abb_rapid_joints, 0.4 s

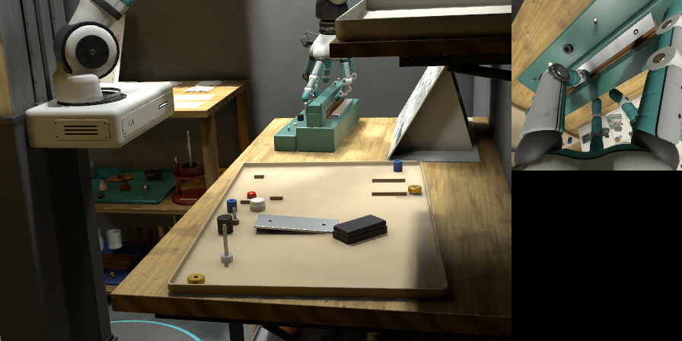R joints -39 35 88 4 58 41, 513 382 107, -5 3 -100, 100 -7 -6, 43, tips 0 -30 146, 110 -36 132, 18 24 146, -17 24 146, -111 -36 131. Torso joints 563. Base. Camera 762 -1355 438, -24 93 -29, 97 23 -6
MoveAbsJ [-38.6,35.0,87.8,4.0,58.3,40.7], vmax, fine, tool0;
g_MoveTo 43.4;
Set_thumb [0.0,-30.1,146.2];
Set_index [110.4,-35.6,131.6];
Set_middle [17.7,24.0,146.5];
Set_ring [-17.2,23.6,146.1];
Set_little [-111.1,-36.3,130.8];
Set_torso [562.8];
Set_base [0.0,0.0,0.0];

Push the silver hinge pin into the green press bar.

MoveAbsJ [-38.6,34.8,87.7,4.0,58.6,40.7], vmax, fine, tool0;
g_MoveTo 43.6;
Set_thumb [0.0,-30.5,146.4];
Set_index [112.7,-36.4,129.2];
Set_middle [18.2,24.4,146.6];
Set_ring [-17.2,23.8,146.1];
Set_little [-113.7,-37.0,128.2];
